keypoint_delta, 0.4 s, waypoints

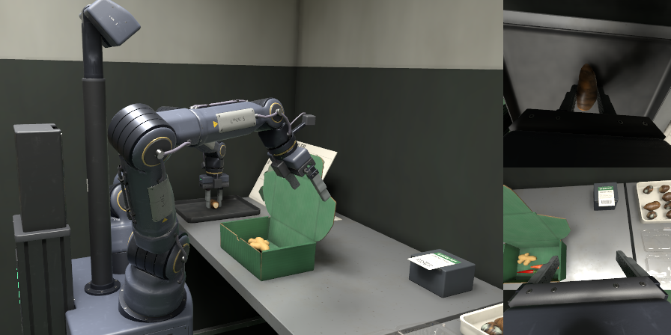R 143 280 1102, 51 81 29, 49 0 -87, 110. L -139 539 1838, -1 100 0, 90 1 43, 36. Base. Camera 559, 0 20 98, 100 -2 0

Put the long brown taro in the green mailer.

R500500500 L499493500497500499506501501 B500500500
